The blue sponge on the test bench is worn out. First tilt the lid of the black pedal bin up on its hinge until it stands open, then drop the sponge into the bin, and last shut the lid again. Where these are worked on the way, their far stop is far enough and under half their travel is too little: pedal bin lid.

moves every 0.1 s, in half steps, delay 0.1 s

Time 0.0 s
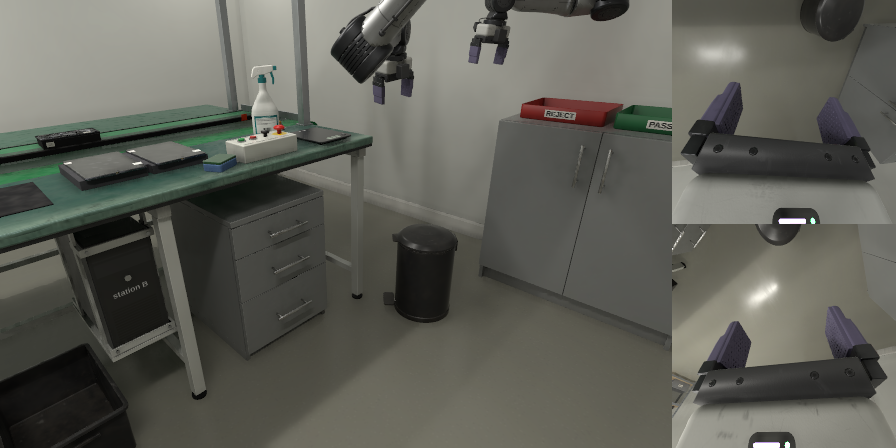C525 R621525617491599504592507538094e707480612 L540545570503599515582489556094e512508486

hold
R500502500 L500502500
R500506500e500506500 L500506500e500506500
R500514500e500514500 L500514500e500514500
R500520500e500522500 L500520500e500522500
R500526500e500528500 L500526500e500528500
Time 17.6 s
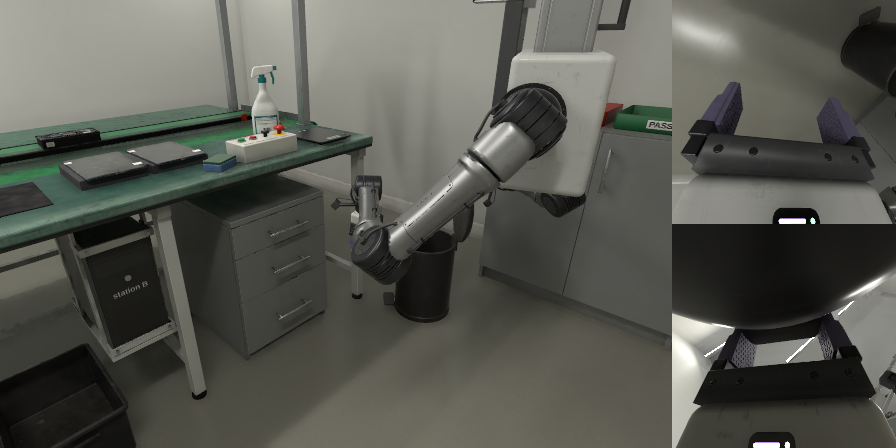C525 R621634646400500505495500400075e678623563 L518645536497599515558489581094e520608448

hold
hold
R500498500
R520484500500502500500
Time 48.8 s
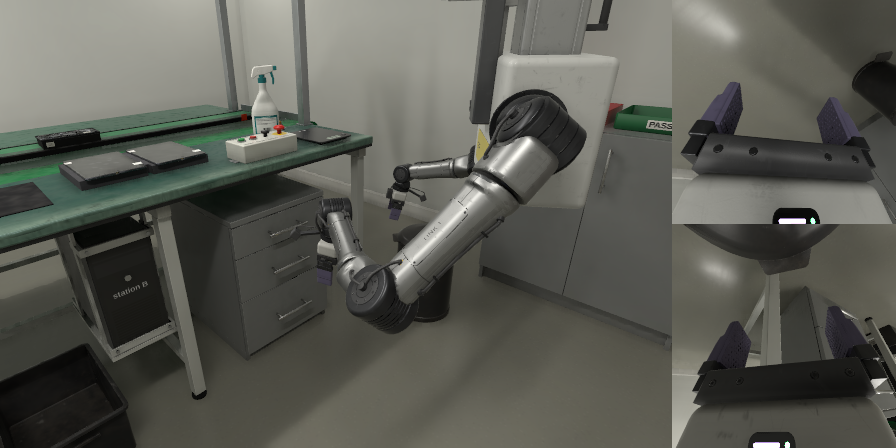C525 R555674653478597502493500400094e624604602 L493645492494599514537489592094e516608407

done
